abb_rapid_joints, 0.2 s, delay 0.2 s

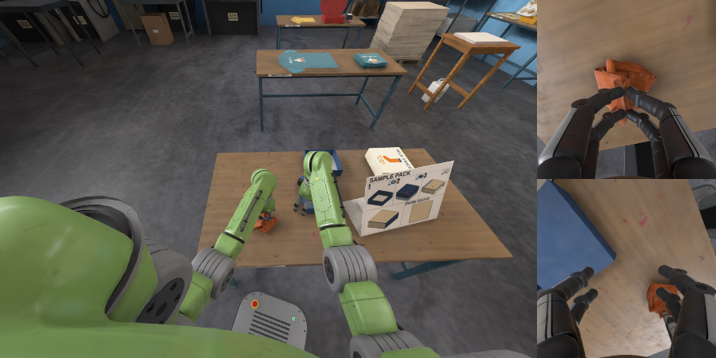R joints -22 5 58 40 134 129 -9, 533 -13 150, 0 0 -100, -96 26 0, 90, tips 18 -53 147, 18 53 147, -18 53 147, -18 -53 147. L joints -7 -23 64 60 44 -125 143, 454 151 88, -1 1 -100, 2 -100 -1, 0, tips 19 5 148, 18 -11 147, -18 -8 147, -18 7 147. Torso joints 814. Base. Camera 105 23 834, 58 18 -79, 30 -96 0
T_ROB_R: MoveAbsJ [-22.2,5.1,58.0,40.1,133.7,128.9,-8.7], vmax, fine, tool0;
T_ROB_R: g_MoveTo 89.7;
T_ROB_R: Set_thumb [18.4,-53.1,146.7];
T_ROB_R: Set_index [18.4,52.6,146.6];
T_ROB_R: Set_middle [-18.4,53.1,147.0];
T_ROB_R: Set_ring [-18.4,-53.0,146.8];
T_ROB_L: MoveAbsJ [-7.4,-23.4,63.9,59.7,43.7,-125.2,142.7], vmax, fine, tool0;
T_ROB_L: g_MoveTo 0.0;
T_ROB_L: Set_thumb [19.0,4.6,147.5];
T_ROB_L: Set_index [18.4,-10.8,147.3];
T_ROB_L: Set_middle [-18.4,-8.3,147.2];
T_ROB_L: Set_ring [-18.4,6.6,146.9];
Set_torso [814.3];
Set_base [0.0,0.0,0.0];

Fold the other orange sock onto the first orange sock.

T_ROB_R: MoveAbsJ [-22.2,5.1,57.9,40.1,133.7,128.9,-8.7], vmax, fine, tool0;
T_ROB_R: g_MoveTo 90.1;
T_ROB_R: Set_thumb [18.4,-53.2,146.7];
T_ROB_R: Set_index [18.4,53.0,146.5];
T_ROB_R: Set_middle [-18.4,53.4,146.9];
T_ROB_R: Set_ring [-18.4,-53.4,146.8];
T_ROB_L: MoveAbsJ [-11.4,-20.8,58.9,58.2,40.0,-118.6,139.7], vmax, fine, tool0;
T_ROB_L: Set_thumb [18.7,-23.7,129.7];
T_ROB_L: Set_index [18.4,28.0,122.6];
T_ROB_L: Set_middle [-18.4,29.4,121.6];
T_ROB_L: Set_ring [-18.4,-30.7,121.4];
Set_base [-0.1,0.0,0.0];
